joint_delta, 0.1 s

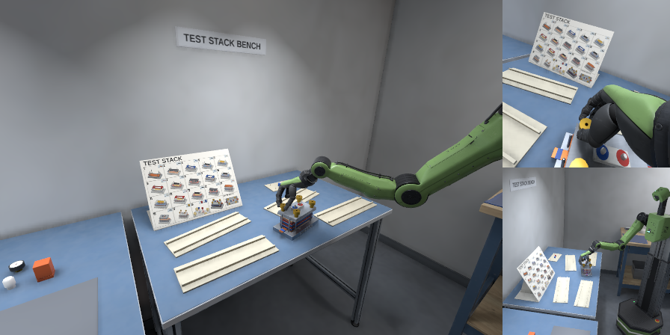R joints 33 7 71 -64 39, 693 -215 111, 19 27 -94, 83 -56 0, 16, tips 16 30 124, 25 59 125, 4 63 124, -10 43 56. Torso joints 790. Base. Camera 539 613 559, 31 -89 -32, -94 -33 1

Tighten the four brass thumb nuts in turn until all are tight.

R499502503497503493t500499500i500501500m500501500r500500500 B500500500
